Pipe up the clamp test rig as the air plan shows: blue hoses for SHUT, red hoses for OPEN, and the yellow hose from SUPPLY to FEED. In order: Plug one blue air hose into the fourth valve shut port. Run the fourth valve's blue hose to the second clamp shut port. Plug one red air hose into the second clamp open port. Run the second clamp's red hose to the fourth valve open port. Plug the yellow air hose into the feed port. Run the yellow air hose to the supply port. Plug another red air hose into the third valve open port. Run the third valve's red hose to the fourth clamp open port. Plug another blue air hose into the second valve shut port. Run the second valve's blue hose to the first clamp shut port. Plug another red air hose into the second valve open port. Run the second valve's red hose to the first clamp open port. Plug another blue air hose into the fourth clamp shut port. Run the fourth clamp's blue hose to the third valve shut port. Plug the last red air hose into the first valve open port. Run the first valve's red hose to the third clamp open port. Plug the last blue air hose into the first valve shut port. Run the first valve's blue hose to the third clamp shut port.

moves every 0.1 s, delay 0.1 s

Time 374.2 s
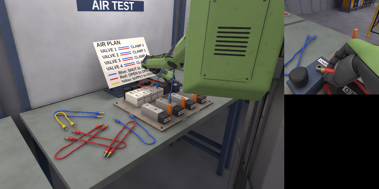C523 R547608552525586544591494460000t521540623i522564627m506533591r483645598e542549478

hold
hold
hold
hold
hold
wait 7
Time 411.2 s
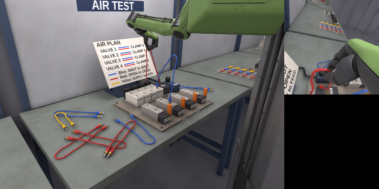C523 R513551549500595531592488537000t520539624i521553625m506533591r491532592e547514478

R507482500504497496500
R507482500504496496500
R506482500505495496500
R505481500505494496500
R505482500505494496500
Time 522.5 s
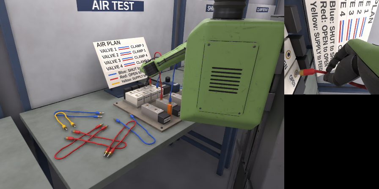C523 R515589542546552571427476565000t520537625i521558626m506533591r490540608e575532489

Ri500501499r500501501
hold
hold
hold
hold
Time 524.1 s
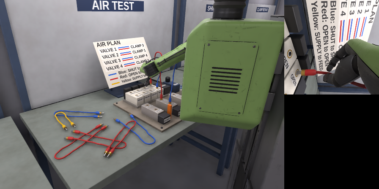C523 R515589542546552571427476565000t520536625i521560625m506533591r490542610e575532489

R501502499
R501502500
hold
hold
hold
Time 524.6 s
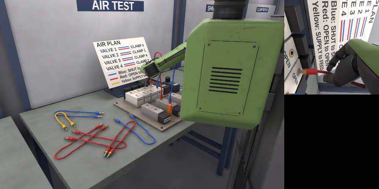C523 R516590541546552571427476564000t520536625i521560625m506533591r490542610e575531489

hold
R500501500
R500505500e501505500
R500509500e500510500
R500511500e501512500
R500507501
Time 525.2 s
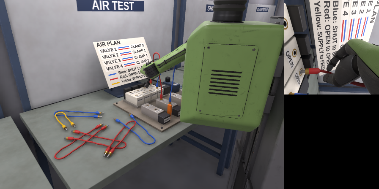C523 R516592541546552571427476565000t520536625i521560625m506533591r490541610e575533489

hold
hold
R500501500
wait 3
R500500501
R499499501
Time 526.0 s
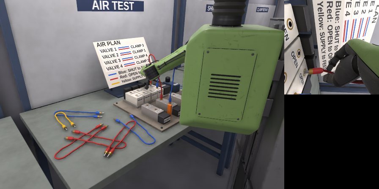C523 R516593541546552571427476564000t520536625i521560625m506533591r490541610e575535489

R500499501500501500500
R500499501
hold
hold
hold
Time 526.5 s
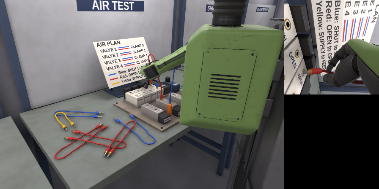C523 R515593541547553571428476565000t520536625i521560625m506533591r490541610e575536489

R498500502499500500500
R497500503
R497502504499499500500
R498503505499499500500
R500503505
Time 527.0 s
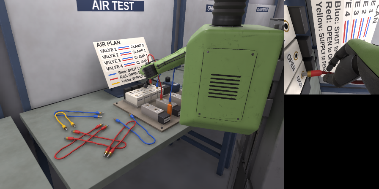C523 R514593542546554571427477565000t520536625i521560625m506533591r490541610e576538488

R501503504
R501504503500499500500
R501504502
hold
hold
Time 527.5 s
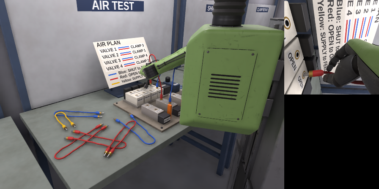C523 R515594544546554571427478564000t520536625i521560625m506533591r490541610e576538489

Rt500505499i500493499
hold
Ri500494500
Rt500502500i500497500
hold
hold
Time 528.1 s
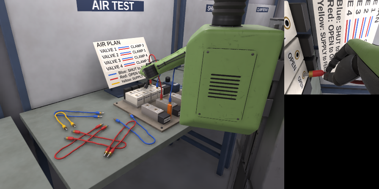C523 R515594544546554571427478564000t520540624i521556626m506533591r490541610e576537489

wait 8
R501502499
R501502498500500499500
R501501497500499498500
R502501495501499498500
R502501495501499498500
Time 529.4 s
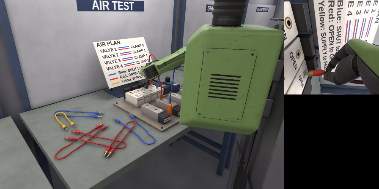C523 R515594543546553571426478564000t520540625i522557626m506534591r490541610e576537489

R502501495500499498500
R502502496500500498500
R502501497500500498500
hold
hold
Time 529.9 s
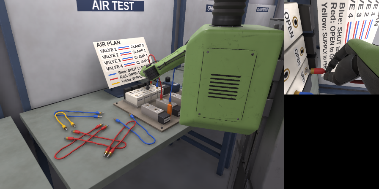C523 R516594541547551572425480563000t520540625i522556626m506534591r490541610e575534489

R500501500
hold
Rt499493500i499507500
hold
Ri500505500
Rt500498500
hold
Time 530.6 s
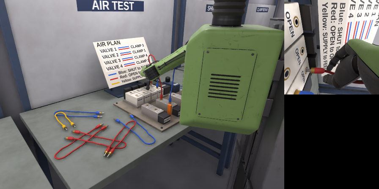C523 R516594541547550572425481563000t519534624i521562626m506533591r490541610e575535489

hold
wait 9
R498500502500499500500
R497500504
R498500506
R499500506
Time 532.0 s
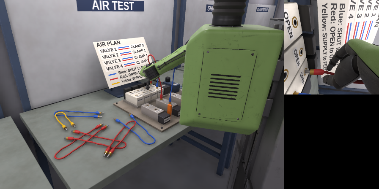C523 R515594542546551573424481562000t519533625i521562626m506533591r490541610e575534489

R500501506
R501502506
R502501505
R502501504
hold
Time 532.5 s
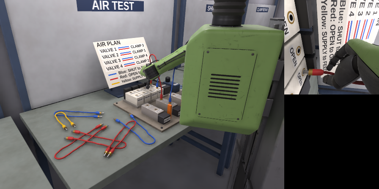C523 R515594544547550573424481562000t519533625i521562626m506533591r490541610e575535489

hold
hold
Rt501507500i500492500
hold
hold
Rt500503499
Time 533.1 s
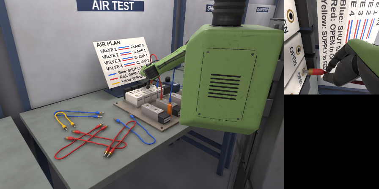C523 R516594545547550573424480562000t520538625i522557627m506534591r490541610e575534489

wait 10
R500501499
R500500497
R500500495
R500500494500500500500
R500501494
